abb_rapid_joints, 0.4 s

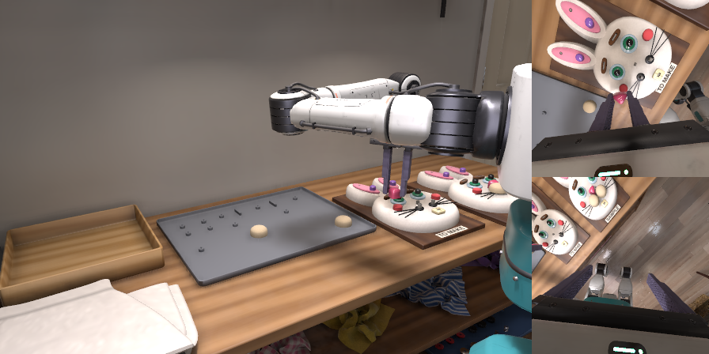R joints 110 14 -68 91 -68 115 -94, 371 -32 1091, 0 0 -100, 0 -100 0, 128. L joints 78 80 -73 121 -89 96 37, 362 360 863, 0 0 -100, -7 -100 0, 31. Torso joints 279. Base. Camera -638 216 1238, 84 43 -33, 45 -89 -3
T_ROB_R: MoveAbsJ [109.9,14.0,-67.6,91.2,-67.9,115.3,-93.9], vmax, fine, tool0;
T_ROB_R: g_MoveTo 128.0;
T_ROB_L: MoveAbsJ [77.7,79.6,-72.9,121.3,-89.4,95.5,37.3], vmax, fine, tool0;
T_ROB_L: g_MoveTo 30.8;
Set_torso [279.3];
Set_base [0.0,0.0,0.0];

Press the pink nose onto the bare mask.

T_ROB_R: MoveAbsJ [110.0,14.0,-67.6,91.1,-67.9,115.3,-93.9], vmax, fine, tool0;
T_ROB_L: MoveAbsJ [81.5,71.5,-76.9,116.2,-90.0,95.5,70.5], vmax, fine, tool0;
T_ROB_L: g_MoveTo 21.7;
